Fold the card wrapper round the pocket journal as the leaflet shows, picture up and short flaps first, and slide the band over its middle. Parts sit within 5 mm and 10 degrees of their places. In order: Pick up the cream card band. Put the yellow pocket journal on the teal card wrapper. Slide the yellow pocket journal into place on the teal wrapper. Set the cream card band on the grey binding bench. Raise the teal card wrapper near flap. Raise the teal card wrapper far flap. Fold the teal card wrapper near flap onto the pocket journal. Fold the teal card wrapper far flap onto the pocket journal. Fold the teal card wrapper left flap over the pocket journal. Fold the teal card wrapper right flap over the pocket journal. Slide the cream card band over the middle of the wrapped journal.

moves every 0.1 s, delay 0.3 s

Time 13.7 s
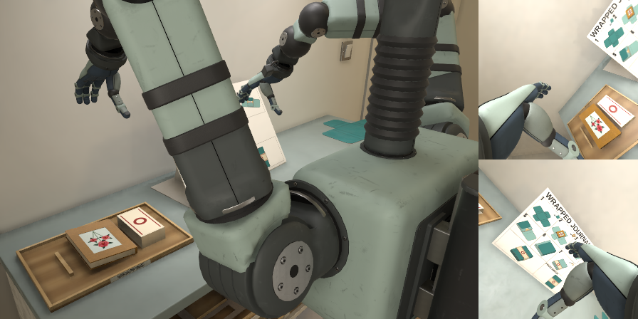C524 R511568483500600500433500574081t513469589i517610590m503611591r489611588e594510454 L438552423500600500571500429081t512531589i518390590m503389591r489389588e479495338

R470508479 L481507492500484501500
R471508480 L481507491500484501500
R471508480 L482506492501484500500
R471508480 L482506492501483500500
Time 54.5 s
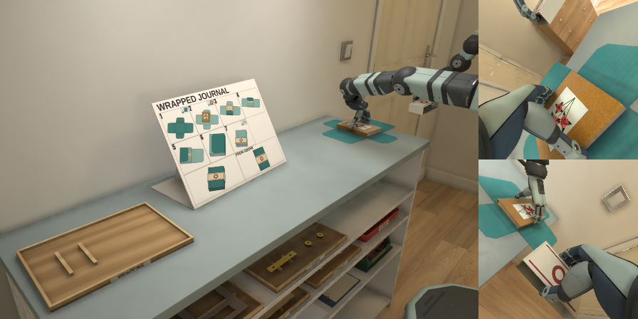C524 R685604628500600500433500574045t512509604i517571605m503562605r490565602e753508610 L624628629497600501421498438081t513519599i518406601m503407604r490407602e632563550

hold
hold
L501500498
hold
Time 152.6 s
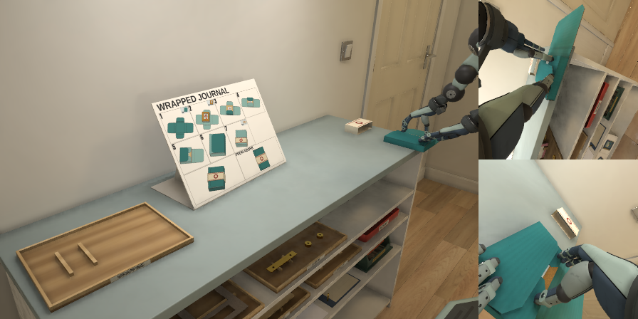C524 R669625602500600501430499571075t513498604i518585605m503585605r489585602e730521586 L679629562475595483557500418025t547413562i523379581m504371586r485378581e675531534

Rm500499500 Li500501501
Li501500500
R501500500 Li501500499
R501497501
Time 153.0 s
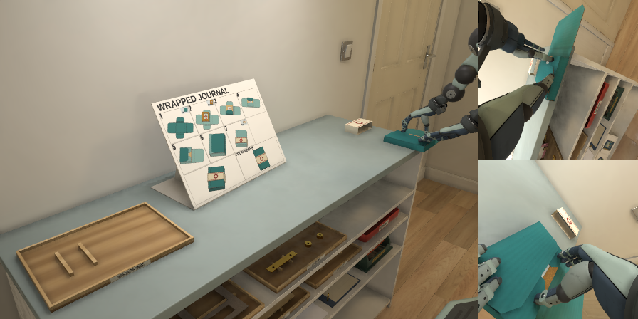C524 R669625602500600501430499571074t513498604i518585605m503585605r489585602e730521586 L678629562475595483557500418025t547413562i522380582m504371586r485378581e675531534

R503493503500499499500 Li500499498
R506487505500497500500t499498501 Li500499498
R509484508499494500500t499496500m500501500 Li500499497
R512486511499491499500 Li500499497
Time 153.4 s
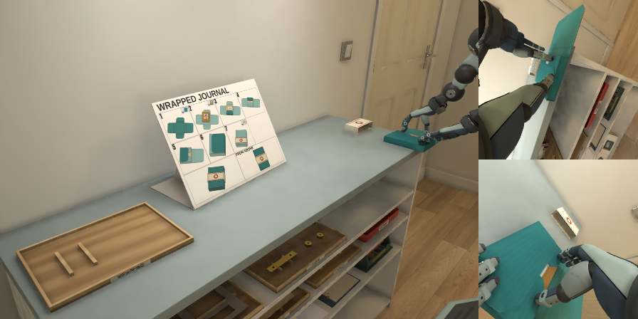C524 R670624602500600501430500571074t513498604i518585605m503584605r489585602e730521586 L678629562475595483557500418024t547413562i523381583m504371586r485378581e675531534

R515490513500488500500 Li500499497
R517495512500486500500 Li500499496
R517498511500485500500
R517498511500485500500 Li501498496
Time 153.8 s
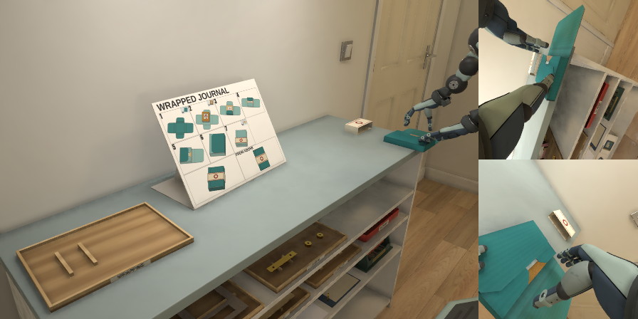C524 R674618607501600500422501563078t512495605i518585605m503585605r489585602e738517589 L679629562475595483557500418024t547413562i522381583m504371586r485378581e675531534

R518499511500485500500 Li501498495
R518500512500485500500 Li501500499
R518500512500485500500
R517499512500485500500 Li501501502
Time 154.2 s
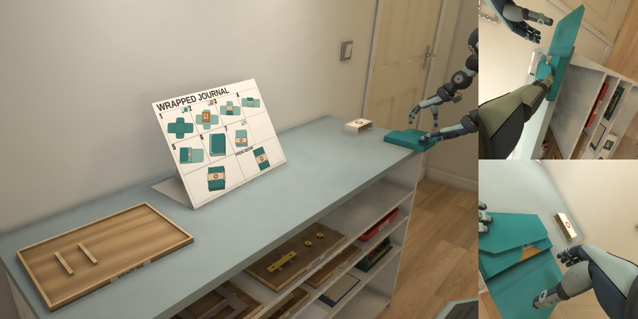C524 R682618613501600500409501542078t512494605i518585605m503585605r489585602e753517597 L678629562475595483557500418026t547413562i522378578m504371586r485378581e675531534

R517498511500485500500 Li501501502
R517498511500485500500 Li501501502
R517498511500485500500 Li501501502
R517498512500485500500 Li500501503
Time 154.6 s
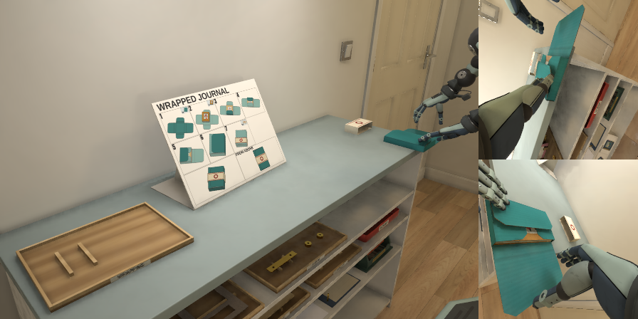C524 R689618618500600500403500523078t512494605i518585605m503585605r489585602e760519600 L679629562475595483557500418026t547413562i523378578m503371586r485378581e675531534

R517498512500485500500
R517498511500485500500
R517498510499486500500
R518498510499485499500 Li500502502
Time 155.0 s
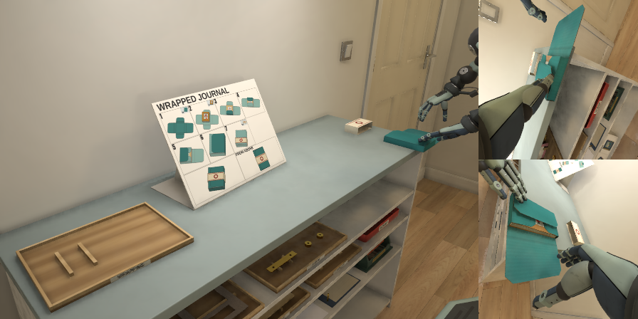C524 R696617623500600500400500501078t512494605i518585605m503585605r489585602e768521602 L679629562475595483557500418026t547413562i523378579m504371586r485378581e675531534

R517499510500486499500
R514499509500488500500 Li500502502
R511499507500491500500 Li500502503
R507499505500493500500
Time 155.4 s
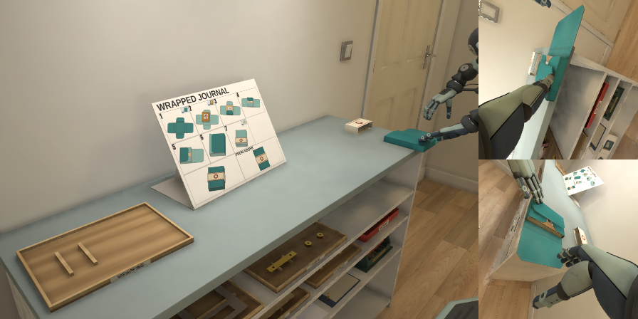C524 R704617628501600499402501479078t512494605i518585605m503585605r489585602e772523604 L679629562475595483557500418025t547413562i523379581m504371586r485378581e675531534

R504499502
R502499500500499500500 Li500501501
hold
hold
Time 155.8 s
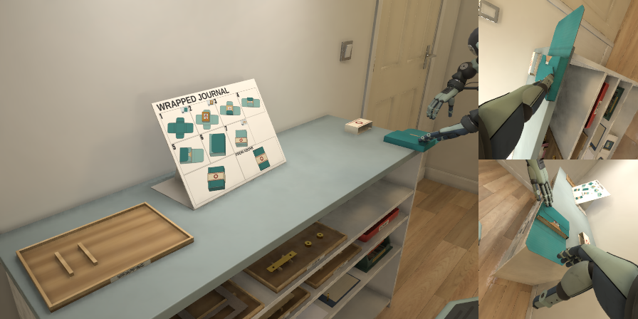C524 R708617632501600499406501466078t512494604i518585605m503585605r489585602e772525605 L679629562475595483557500418025t547413562i523380582m504371586r485378581e675531534

hold
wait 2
R499499497
Li499500500
R499499498
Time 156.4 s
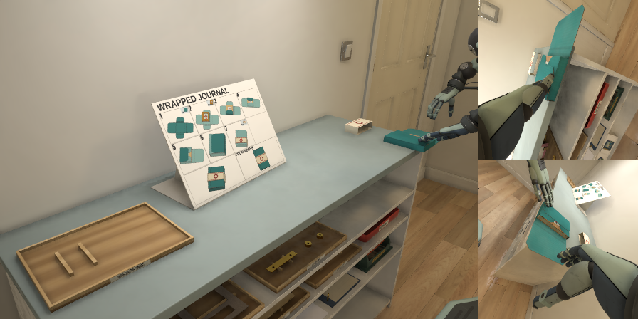C524 R708617632501600499406500466078t512494604i518585605m503585605r489585602e773525605 L679629562475595483557500418025t547413562i523380582m504371586r485378581e675531534

hold
hold
hold
Rt515506501i501506498m500503500r500501500
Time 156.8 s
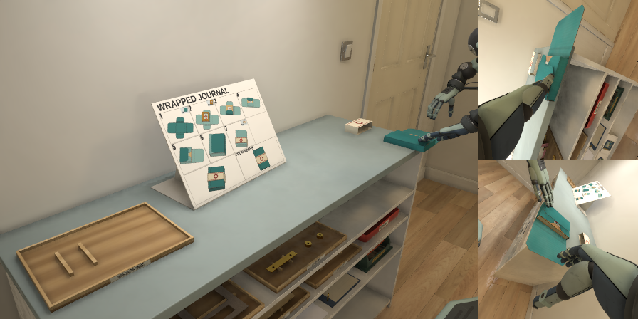C524 R708617632501600499406500466078t512494605i518585605m503585605r489585602e772525605 L679629562475595483557500418025t547413562i522379581m504371586r485378581e675531534

Rt539530496i502518492m500515498r500507498 Li500501501
Rt549555482i503526486m500530491r498520493
Rt532571466i504528479m500536483r497527488
Rt498566462m500523487r497526484
Rm500511491r498512491
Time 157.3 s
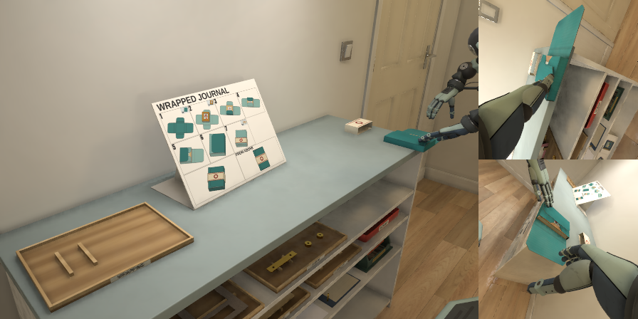C524 R708617632501600499406500466073t540510605i519597601m503595605r489590601e772525605 L679629562475595483557500418025t547413562i522380581m504371586r485378581e675531534

Rt484520488m500505495r499507493
Rm500504496r499505495
Rt495503499i500503496 Li501501501
R502500499501498500500m500502499
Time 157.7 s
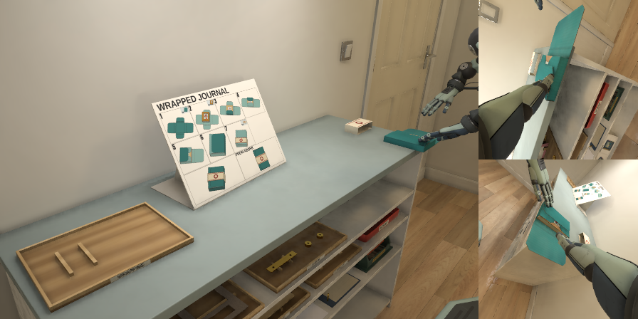C524 R708617632501600499406500466025t552584564i522618585m503625589r486617586e772525605 L679629562475595483557500418025t547413562i522380581m504371586r485378581e675531534

R504502500501496500500t498501500m500501499
R508505503500494500500t499501499
R512507505500491500500 Li500500501
R516509506500488500500
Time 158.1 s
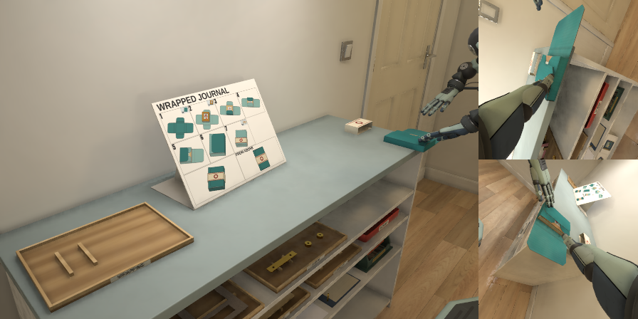C524 R708617632501600500407501464024t547587563i522618585m503629586r485622582e772525605 L678629562475595483557500418025t547413562i523380581m504371586r485378581e675531534

R518510506500487500500
R518510506500486500500t501499500 Li500502502
R516510506501486500500 Li499503503
R511513505501488500500t500500501 Li499502502
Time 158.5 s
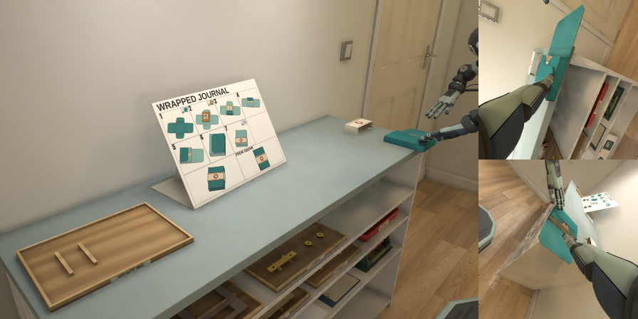C524 R714621635501600500413500451023t547588562i522618584m503628586r485622582e772528607 L679629562475595483557500418025t547413562i523379581m504371586r485378581e675531534

R506516503500491500500 Li500500499
R502518502500493500500
R499520502500495500500 Li500499499
R497521500500496500500 Li500501500
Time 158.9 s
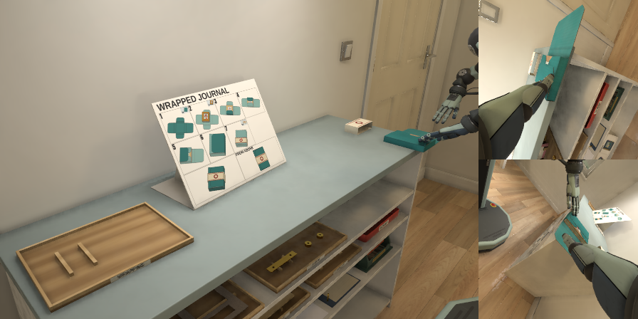C524 R720626638500600500423500436024t547587563i522618584m503628586r485622582e770534609 L679629562475595483557500418025t547413562i522380583m504371586r485378581e675531534

R496521498500497500500 Li500500501
R495520496501498500500
R494518494
R492513491 Li501500499
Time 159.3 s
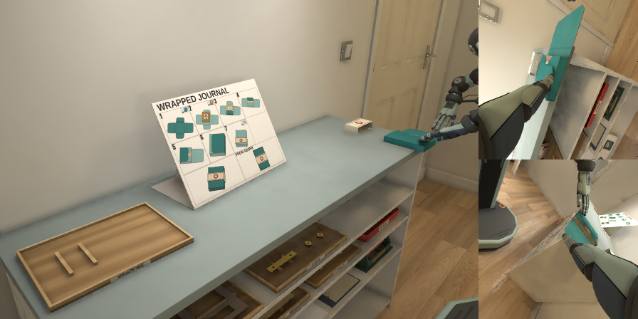C524 R719635639500600500429500430024t547587563i522618584m503628586r485622582e767542612 L679629562475595483557500418025t547413562i522380581m504371586r485378581e675531534

R489508488 Li501500500
R488502486 Li501501500
R489499487 Li501500499
R491498490 Li501500499
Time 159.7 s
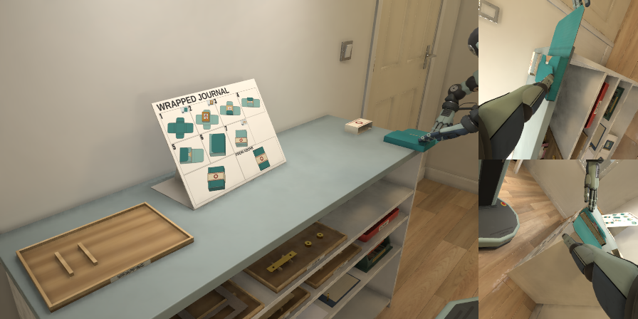C524 R716642636500600501430501429024t547587563i522618584m503628586r485622582e763547613 L679629562475595483557500418025t547413562i522379582m504371586r485378581e675531534

R494499492
Li500499498
Li500499497
Li500499497
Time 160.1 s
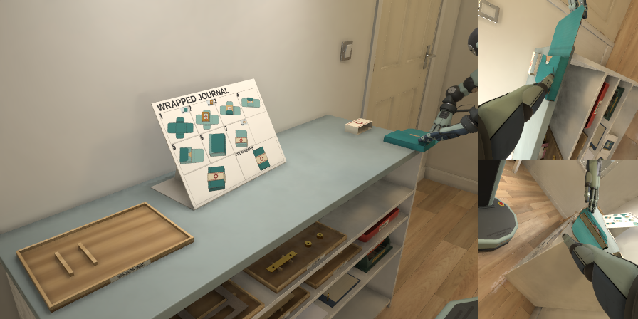C524 R712643632500600501430501429024t547587563i522618584m503628586r485622582e760546612 L678629562475595483557500418025t547413562i523380583m504371586r485378581e675530534

Li500499497
Li501499496
R500498498 Li501498495
R499496497 Li501498494
R499493497499500500500 Li501499497
R499491497
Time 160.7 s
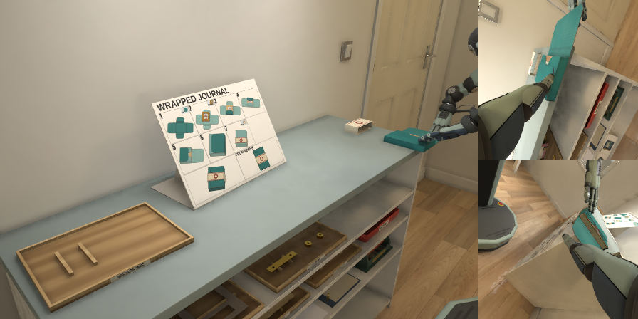C524 R712643631500600501429501429024t547587563i522618584m503628586r485622582e760545612 L679629562475595483557500418025t547413562i522379581m504371586r485378581e675531534

R499489498 Li500501503
R500487498m501500501 Li500501504
R500486499m501501500
R500486498e506494499 Li500502503
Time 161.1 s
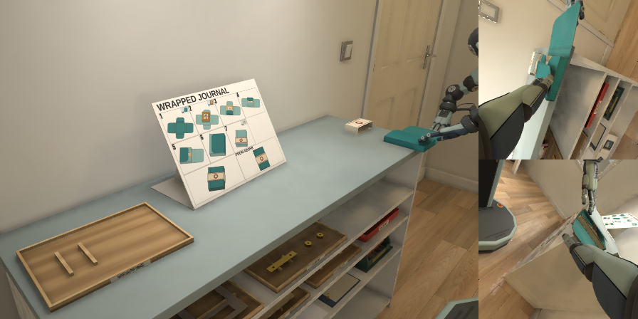C524 R711640631500600500429500429024t547587563i522618584m503628586r485622582e761543612 L679629562475595483557500418026t547413562i523378577m503371586r485378581e675531534

R499486498
R499486497m500501498 Li499502503
R498486496m500500499
R498486496m500502498r500501499
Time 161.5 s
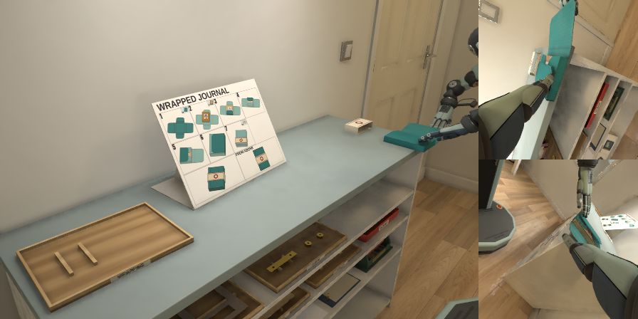C524 R711635631500600500429500429024t547587563i522618584m504629586r485622582e762540611 L679629562475595483557500418026t547413562i523378580m504371586r485378581e675531534

R497486496m500501498 Li500500501
R497486496 Li500501501
R496486495m500502498
R496487494 Li500502501
